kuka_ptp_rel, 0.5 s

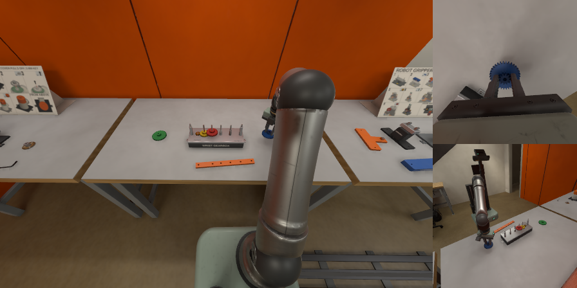R joints 4 32 -15 92 10 58 21, 571 -146 77, 0 0 -100, -70 -72 0, 26. Torso joints 466. Camera 11 149 615, 66 -1 -75, -2 -100 0

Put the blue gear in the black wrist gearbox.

PTP_REL {A1 -9.42, A2 -6.44, A3 0.83, A4 -2.15, A5 -2.69, A6 7.95, A7 11.26}
GRIP(0.0)
